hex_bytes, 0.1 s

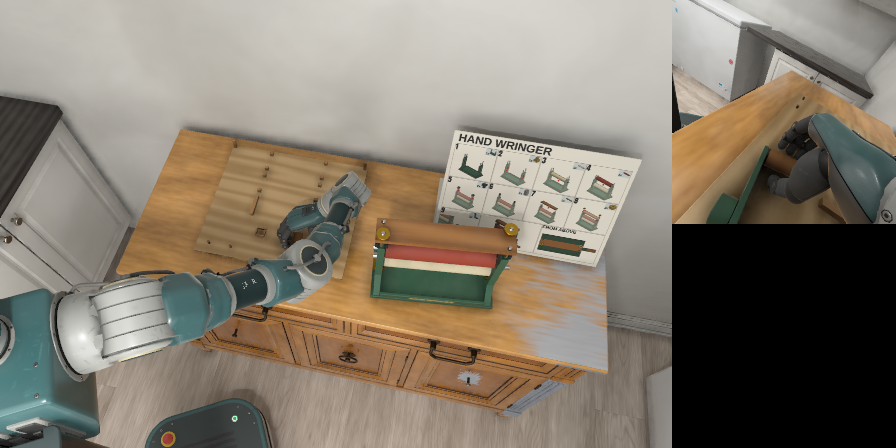R -120 1227 613, -18 94 -27, -98 -18 3, 38, tips 15 20 124, 21 73 125, 4 73 126, -12 72 121, -28 75 109. Base. Camera 1256, -2 88 48, 100 2 0

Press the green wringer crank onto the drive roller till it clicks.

8008008008008008009EB8008148008057F27FF8007E58088027EF8038007EE800800800800
